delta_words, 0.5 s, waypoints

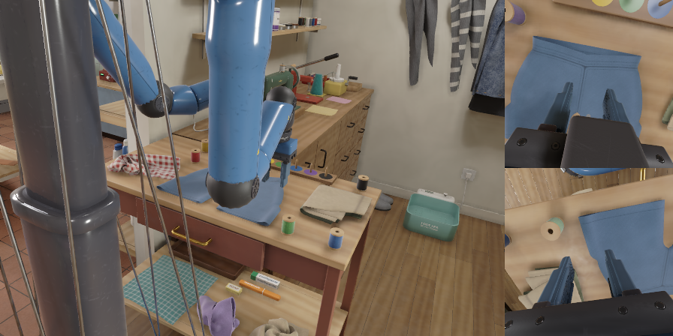R 94 464 950, 3 100 6, -89 0 46, 45. L 26 457 1207, 6 99 13, 88 1 -47, 44. Base. Camera 1419, 3 42 91, 100 -7 0

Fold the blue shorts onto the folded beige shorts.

R left 15 up 3 near 17 tipaway 0 L right 103 down 4 near 10 tipaway 3 tipright 2 B500500500
